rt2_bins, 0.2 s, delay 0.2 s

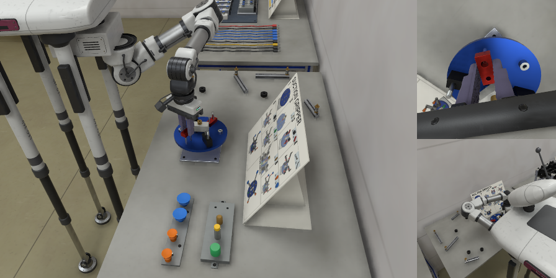R 482 -249 133, 0 0 -100, -81 59 0, 20. Base. Camera 607 -1133 820, -5 77 -63, 100 2 -5

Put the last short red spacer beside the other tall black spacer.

0 128 128 127 128 128 128 255 128 128 128
